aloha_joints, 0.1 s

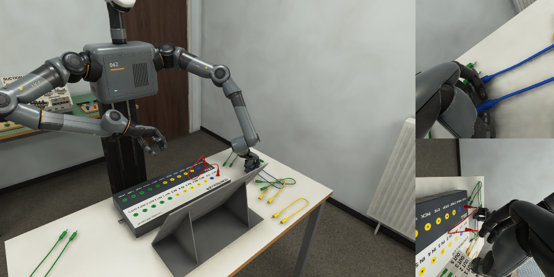R joints 37 74 -87 139 -11 -19 0, 380 -21 223, 70 25 -67, -34 94 0, 35, tips 16 21 124, 26 72 124, 6 72 124, -13 40 67. L joints 67 47 -123 53 -98 57 -46, 520 441 -2, 0 1 -100, 14 -99 -1, 7, tips 18 -30 106, 25 -63 108, 6 -44 75, -13 -40 66. Torso joints 794. Base. Camera 1216 -447 763, -68 57 -46, 63 77 2
[1.177, 0.817, -2.151, 0.923, -1.710, 1.000, -0.800, 0.07, 0.018, -0.030, 0.106, 0.025, -0.063, 0.108, 0.006, -0.044, 0.075, -0.013, -0.040, 0.066, 0.648, 1.294, -1.516, 2.425, -0.197, -0.331, 0.000, 0.36, 0.016, 0.021, 0.124, 0.026, 0.072, 0.124, 0.006, 0.072, 0.124, -0.013, 0.040, 0.067, 0.794, 0.000, 0.000, 0.000]

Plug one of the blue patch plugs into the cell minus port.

[1.173, 0.816, -2.148, 0.917, -1.706, 0.996, -0.809, 0.15, 0.017, -0.025, 0.108, 0.026, -0.069, 0.110, 0.006, -0.044, 0.075, -0.013, -0.040, 0.067, 0.649, 1.292, -1.516, 2.423, -0.196, -0.331, -0.001, 0.36, 0.016, 0.021, 0.124, 0.026, 0.072, 0.124, 0.006, 0.072, 0.124, -0.013, 0.041, 0.067, 0.794, 0.000, 0.000, 0.000]
